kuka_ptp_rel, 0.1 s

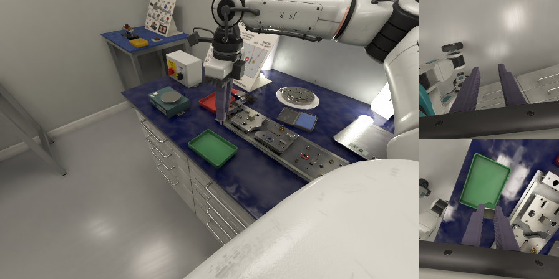R joints 113 58 -106 98 -77 92 13, 464 -318 164, 0 1 -100, 44 -90 0, 19. L joints 111 61 -93 125 107 -96 154, 351 238 179, 0 0 -100, 100 -3 0, 35. Torso joints 373. Base. Head -34 46. Camera 137 -46 484, 57 -39 -72, -57 -82 0

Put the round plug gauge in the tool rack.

R: PTP_REL {A1 -0.75, A2 -0.66, A3 -0.13, A4 -3.65, A5 -0.45, A6 -0.16, A7 -1.38}
R: GRIP(14.3)
